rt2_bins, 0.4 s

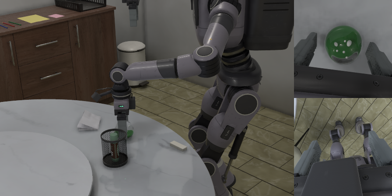R 402 29 308, 0 0 -100, 0 -100 0, 94. L 425 485 37, 0 -1 -100, 4 -100 1, 94. Camera 272 1851 762, 4 -91 -41, -100 -3 -4

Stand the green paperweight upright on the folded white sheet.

0 128 128 128 128 128 128 0 128 128 124 128 128 128 109
